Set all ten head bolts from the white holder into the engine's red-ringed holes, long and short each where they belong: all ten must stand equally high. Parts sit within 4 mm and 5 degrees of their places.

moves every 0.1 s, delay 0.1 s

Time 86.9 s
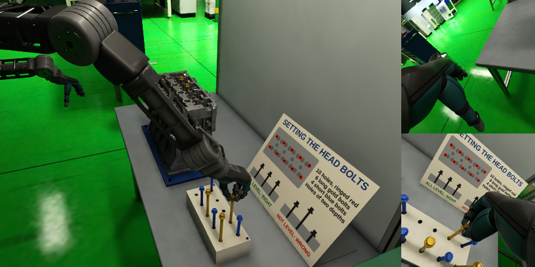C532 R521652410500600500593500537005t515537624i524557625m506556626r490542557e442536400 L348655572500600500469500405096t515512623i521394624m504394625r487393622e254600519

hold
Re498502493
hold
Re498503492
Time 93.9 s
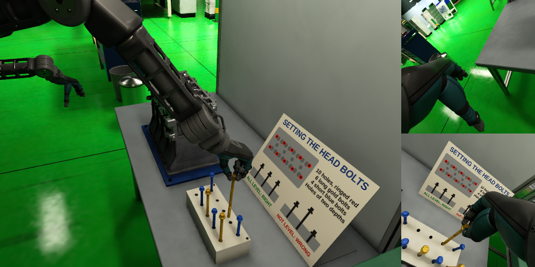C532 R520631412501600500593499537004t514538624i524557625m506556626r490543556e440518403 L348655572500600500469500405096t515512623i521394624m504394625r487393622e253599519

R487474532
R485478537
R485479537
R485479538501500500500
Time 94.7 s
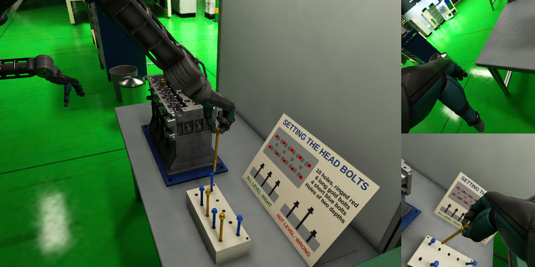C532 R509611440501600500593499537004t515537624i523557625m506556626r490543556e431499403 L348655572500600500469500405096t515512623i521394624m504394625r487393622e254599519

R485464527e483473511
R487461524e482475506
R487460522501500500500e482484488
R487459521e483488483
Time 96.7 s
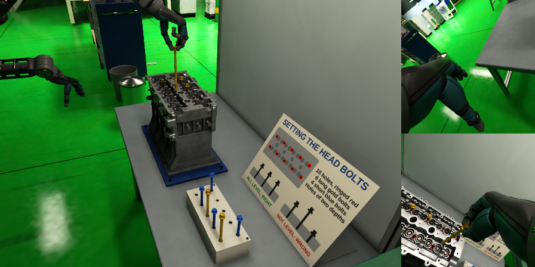C532 R474572508503600501593497537004t514537624i523557625m506556626r490543556e428490414 L348655572500600500469500405096t515512623i521394624m504394625r487393622e254599519

R479502541
R481504538e502503534
R484508531e506510527
R490515519e506511519
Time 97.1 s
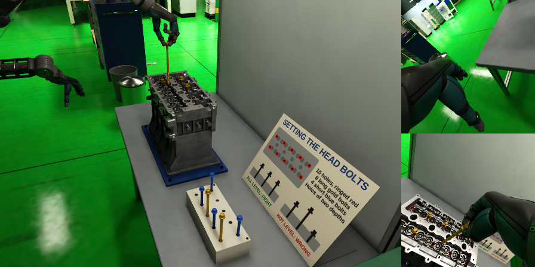C532 R467573523503600501593497537004t514537624i523557625m506556626r490543556e429490429 L348655572500600500469500405096t515512623i521394624m504394625r487393622e254599519

R495519509e504508513
R499516504
R500509502
R501504500
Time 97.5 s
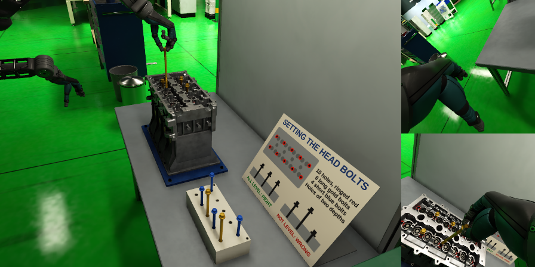C532 R464580528503600501593497537004t514537624i523557625m506556626r490543556e431493435 L348655572500600500469500405096t515512623i521394624m504394625r487393622e254599519

hold
hold
hold
R500501501
R500503501499500500500
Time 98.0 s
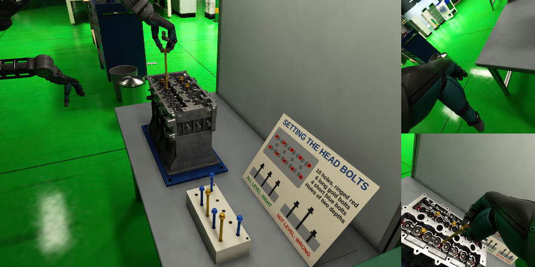C532 R464581528503600501593497537004t514537624i523557625m506556626r490543556e431494436 L348655572500600500469500405096t515512623i521394624m504394625r487393622e253599519

R500506501
R500508500499500499500
R500510500
R500510500499500499500
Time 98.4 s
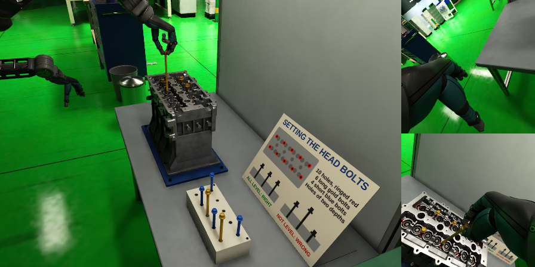C532 R464584528504600500593497537004t514537624i523557625m506556626r490543556e431494437 L348655572500600500469500405096t515512623i521394624m504394625r487393622e253599519

R500507500499500499500
R500505500
hold
hold
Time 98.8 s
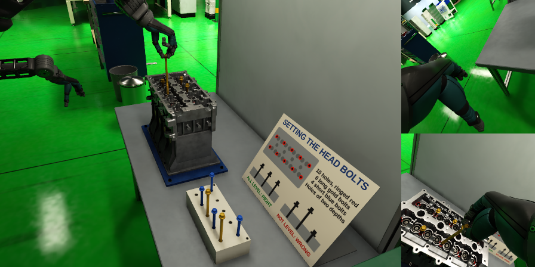C532 R464587528505600499593496537004t514537624i523557625m506556626r490543556e431495439 L348655572500600500469500405096t515512623i521394624m504394625r487393622e253599519

hold
R500502500
R500504500
R500507500
R500508501
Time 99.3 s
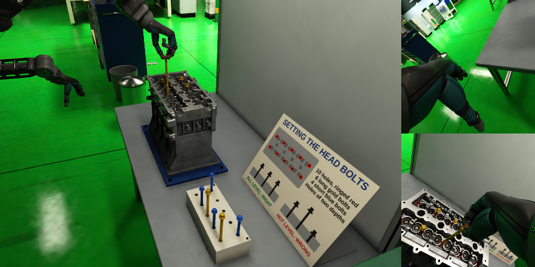C532 R464587528505600499593496537004t514537624i523557625m506556626r490543556e432495440 L348655572500600500469500405096t515512623i521394624m504394625r487393622e253599519

R501509501
R501508500
R500507499
R500506499
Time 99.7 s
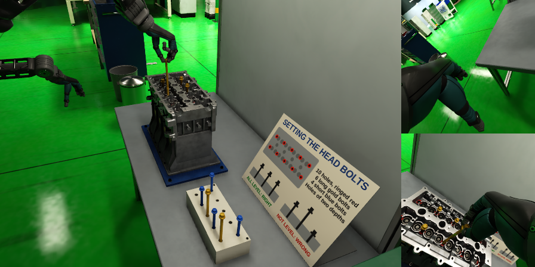C532 R464591529505600499593496537004t514537624i523557625m506556626r490543556e432497441 L348655572500600500469500405096t515512623i521394624m504394625r487393622e253599519

R500506499
R500505500
R500503500500500499500
hold
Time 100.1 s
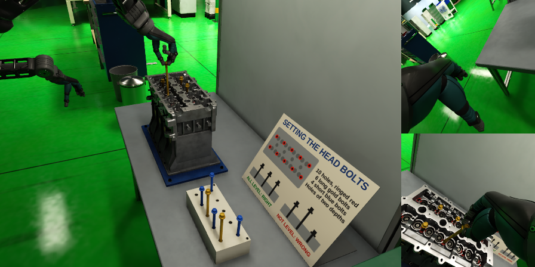C532 R464594528505600499593496537004t514537624i523557625m506556626r490543556e433498442 L348655572500600500469500405096t515512623i521394624m504394625r487393622e253599519

hold
R500505500
R500510500
R500515500
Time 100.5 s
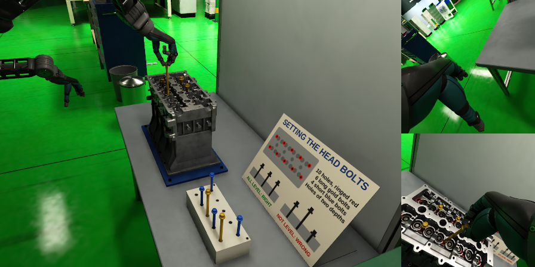C532 R464594528505600499593495537004t514537624i523557625m506556626r490543556e433498442 L348655572500600500469500405096t515512623i521394624m504394625r487393622e253599519

R500517501
R500519500
R500519500e500506510
R500518500t502512497i499493498m500490495
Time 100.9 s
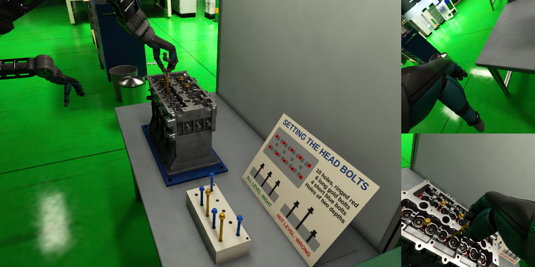C532 R464600528505600499593495537004t514537624i523557625m506556626r490543556e433501445 L348655572500600500469500405096t515512623i521394624m504394625r487393622e253599519

R500515501
R500513500
R500511499
R500508500
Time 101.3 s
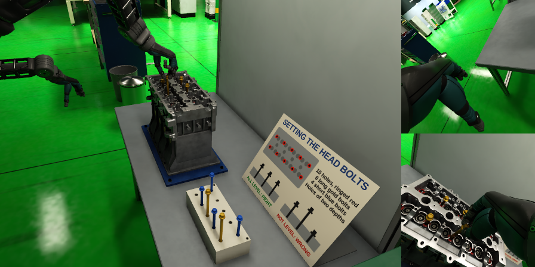C532 R464608528505600499593495537004t515537625i524557625m507556626r490543556e434503449 L348655572500600500469500405096t515512623i521394624m504394625r487393622e253599519

R500506500
R500505500
R500504500
R500503500
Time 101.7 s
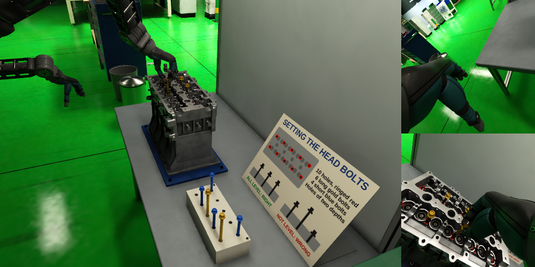C532 R464611528505600499593495537004t515537625i524557625m507556626r490543556e434505450 L348655572500600500469500405096t515512623i521394624m504394625r487393622e253599519

Rm499489494
hold
hold
R500502500
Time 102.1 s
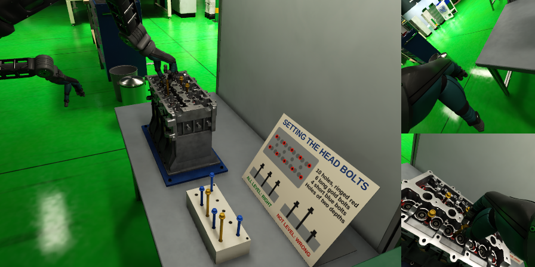C532 R464612528505600499593495537004t515537625i524557625m507556626r490543556e434505450 L348655572500600500469500405096t515512623i521394624m504394625r487393622e253599519

R500506499
R500510499
R500512499
R501510500
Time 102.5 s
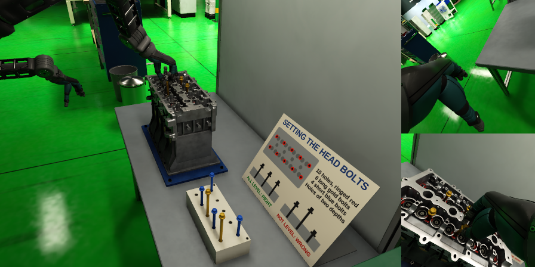C532 R464614528505600499593495537004t515537625i524556625m506556626r490543556e434506451 L348655572500600500469500405096t515512623i521394624m504394625r487393622e253599519

R501508500
R500504501
hold
hold
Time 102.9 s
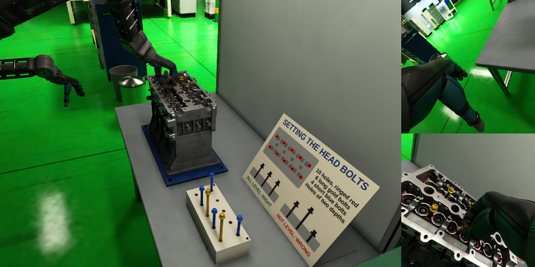C532 R464617528505600499593495537004t515537625i524556625m506556626r490543556e435508452 L348655572500600500469500405096t515512623i521394624m504394625r487393622e253599519

hold
Rt501506498i499497499m499494497
Rt500499500i500499500m500499500
Rt500498500i500502500m500502500
Rt500496500i500504500m501505500
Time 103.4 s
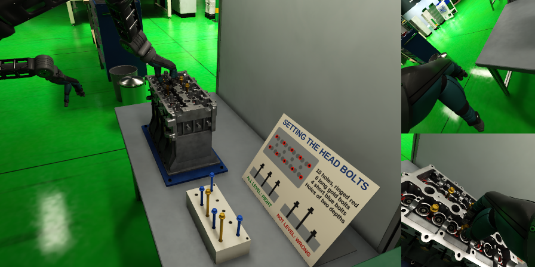C532 R464617528505600499593495537005t515537625i524557625m506556626r490543556e435508452 L348655572500600500469500405096t515512623i521394624m504394625r487393622e253599519

Rt500491499i501510499m500511499r500499502
Ri500509500r500498506
Rt500495500i499505500m500505500r500498508
Rm500501500r500498506
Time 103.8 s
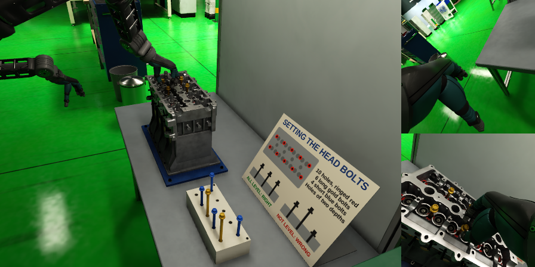C532 R464617528505600499593495537022t515529624i525565625m506565625r490542558e435508452 L348655572500600500469500405096t515512623i521394624m504394625r487393622e253599519

Rr500499505
hold
hold
Re503503497
